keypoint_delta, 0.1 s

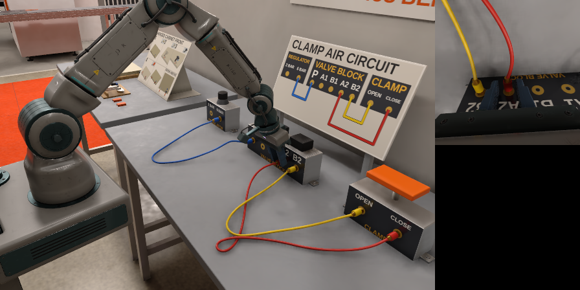R 188 545 946, 32 94 14, -51 4 86, 31. Base. Camera 599, 0 46 89, 100 1 0

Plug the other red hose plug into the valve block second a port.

R487483492 B500500500
